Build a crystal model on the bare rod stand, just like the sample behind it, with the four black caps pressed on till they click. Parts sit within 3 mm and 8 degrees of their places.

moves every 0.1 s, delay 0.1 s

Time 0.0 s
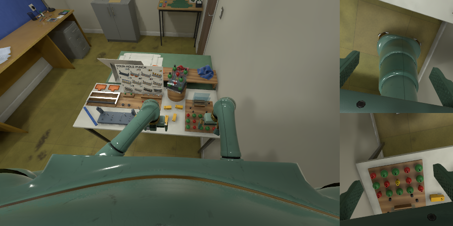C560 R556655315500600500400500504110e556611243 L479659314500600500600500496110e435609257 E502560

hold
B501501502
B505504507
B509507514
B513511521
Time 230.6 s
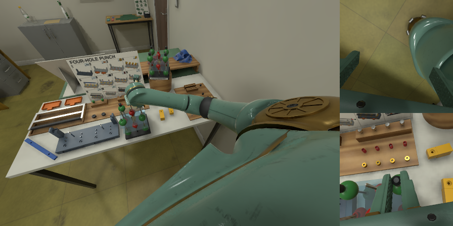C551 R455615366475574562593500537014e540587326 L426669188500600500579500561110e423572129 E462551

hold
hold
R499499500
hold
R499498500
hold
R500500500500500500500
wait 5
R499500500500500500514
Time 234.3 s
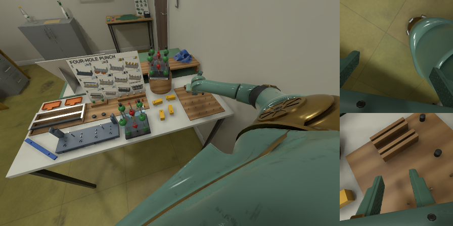C551 R544637413506574567600501491040e585572325 L426669188500600500579500561110e423572129 E462551

R544517523500507500500
R542517522500507499500
R533513517500505500500
R523508511500503500500
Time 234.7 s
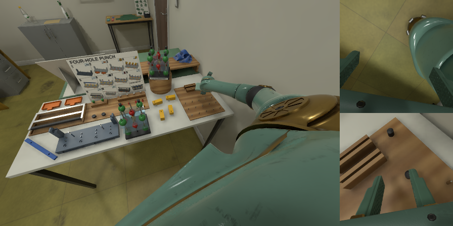C551 R563645422513575565598500481040e583573326 L426669188500600500579500561110e423572129 E462551

R512504505501502500500
hold
R500500500
hold
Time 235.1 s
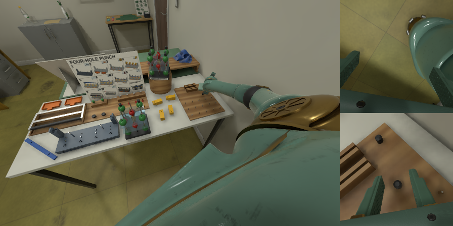C551 R567646424514574566598501478040e581574327 L426669188500600500579500561110e423572129 E462551

R499500500500500500489
R498507500
R498514501
R498516500
R499514500
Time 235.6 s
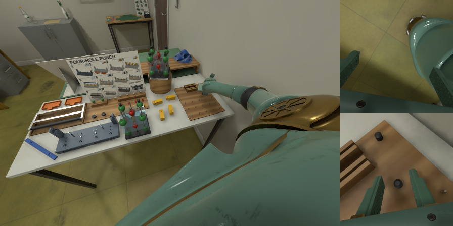C551 R567649425514574566598501479040e578576327 L426669188500600500579500561110e423572129 E462551

R500509499
R500504499
R501501500
hold
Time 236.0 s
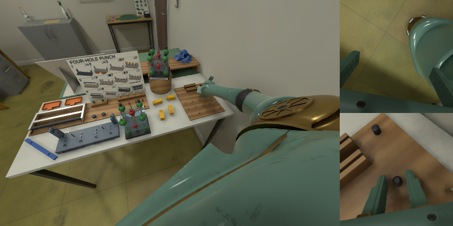C551 R566654425514574566598501479029e575578327 L426669188500600500579500561110e423572129 E462551

hold
R500499500500500500478
hold
hold
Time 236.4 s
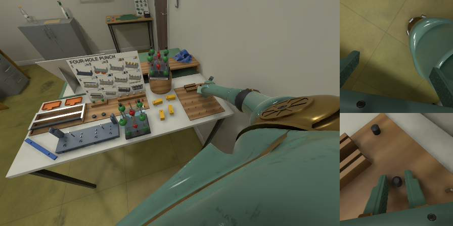C551 R566654425514574566598501479014e575578327 L426669188500600500579500561110e423572129 E462551

hold
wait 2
R500485500
R499469499
R498456497
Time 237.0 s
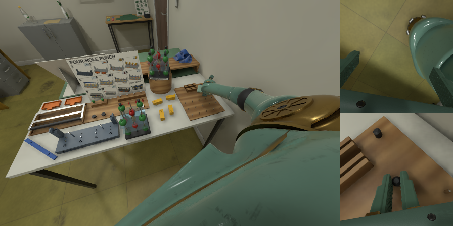C551 R566649425514574566598501478013e577577327 L426669187500600500579500561110e423572128 E462551

R494451495
R483456487499499500500
R470467479499497500500
R461478473500497500500
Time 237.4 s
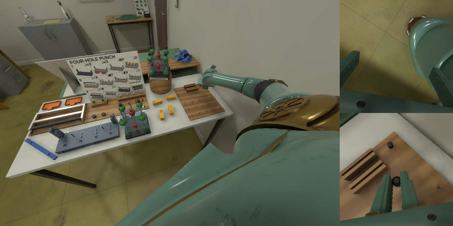C551 R561631421513574566598500480013e588567326 L426669188500600500579500561110e423572129 E462551

R457487469500497500500
R455491467499496500500
R455492467499496500500
R455492468500497500500
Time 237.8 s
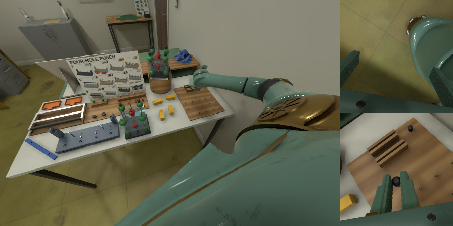C551 R543625408510574566599500485013e590565325 L426669188500600500579500561110e423572129 E462551

R454492469500497500500
R454491468500496500500
R454491467500496500500
R454491468499497500500
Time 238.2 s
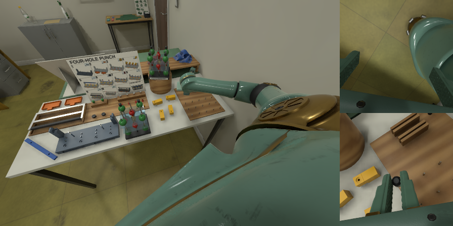C551 R523621394506574567600500490013e585571326 L426669188500600500579500561110e423572129 E462551

R453491468499497500500e470524500
R454491468500496500500
R455491469501496500500
R454491468500497500500
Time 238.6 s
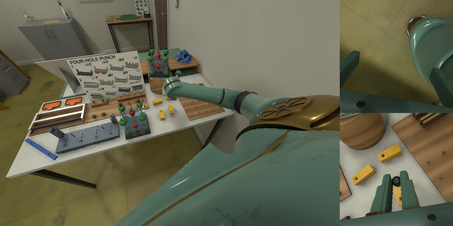C551 R504617381503574567600500495013e574580326 L426669188500600500579500561110e423572129 E462551

R454491468500497500500
R455490469500496500500
R456491469500496500500
R456491468500497500500
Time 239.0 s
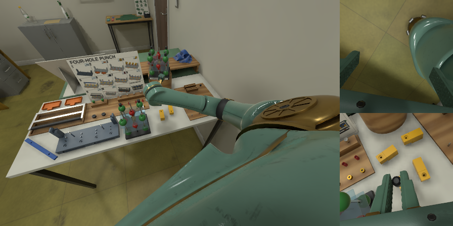C551 R484613367499574567600500501013e556588325 L426669188500600500579500561110e424572129 E462551

R456491467500497500500
R455490467500497500500
R455491467500496500500
R456491468500496500500
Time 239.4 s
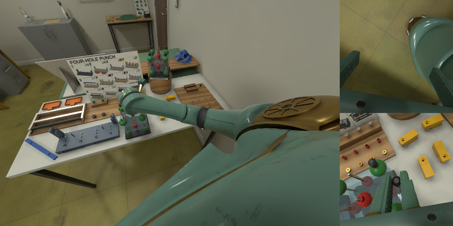C551 R464610353497575567600500505013e536594319 L426669188500600500579500561110e424572129 E462551

R456490468500496500500
R456492469500496500500
R459497471500497501500
R472506479500498501500
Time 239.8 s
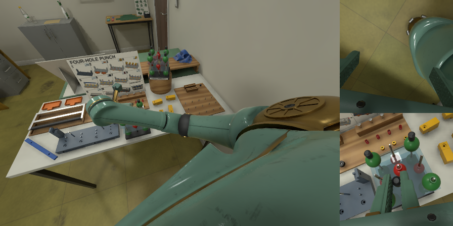C551 R445606340493575566599499510013e517594310 L426669188500600500579500561110e424572129 E462551

R485513489
R495511496
hold
hold
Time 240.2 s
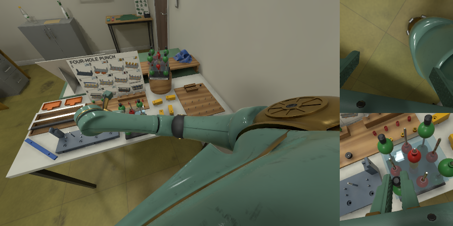C551 R439610335492574566599500512013e511593308 L426669188500600500579500561110e423572129 E462551

hold
R501502500
R500504500
R500505500
R500505500
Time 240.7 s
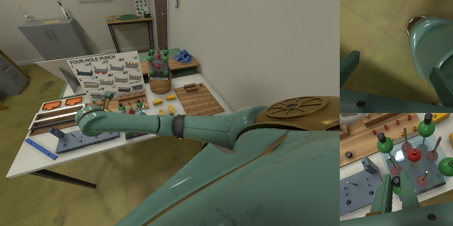C551 R439611335492575566599500512013e511593308 L426669188500600500579500561110e423572129 E462551

R501505500
R501505501
R501506501
R500506500e502498505
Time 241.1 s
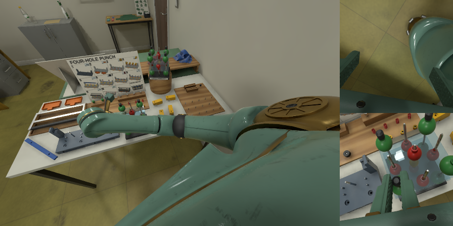C551 R439613335492574566599500512013e512593309 L426669188500600500579500561110e423572129 E462551

R500506500
R500505500
R500507500
R500500500
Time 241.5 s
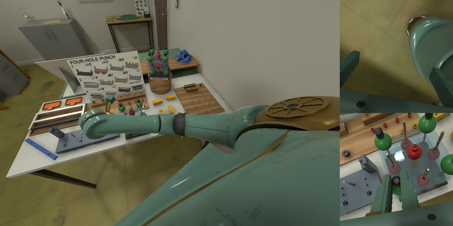C551 R439615336492574567599500512013e512592310 L426669188500600500579500561110e423572129 E462551

hold
hold
hold
hold
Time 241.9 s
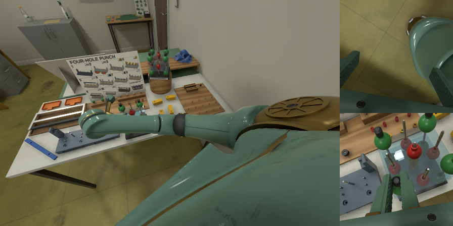C551 R439615335492574566599500512013e512592310 L426669188500600500579500561110e423572129 E462551

hold
hold
R500498500
hold
R500500500
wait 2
